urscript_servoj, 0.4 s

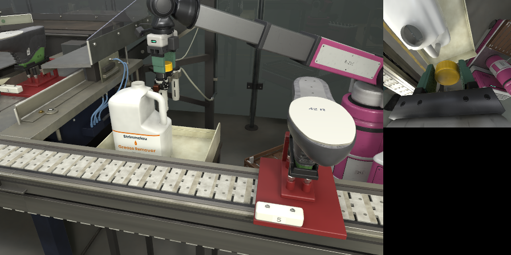R joints -77 109 179 210 0 -109 -135, 140 857 1037, 0 0 -100, 52 -85 0, 47. Camera -725 1260 1322, 77 -44 -47, -51 -86 -2
servoj([-1.3413, 1.9020, 0.179, 0.210, -0.0030, -1.9016, -2.3498])
rq_move(127)

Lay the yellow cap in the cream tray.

servoj([-1.3486, 1.8521, 0.135, 0.167, 0.0002, -1.8589, -2.4117])
rq_move(156)
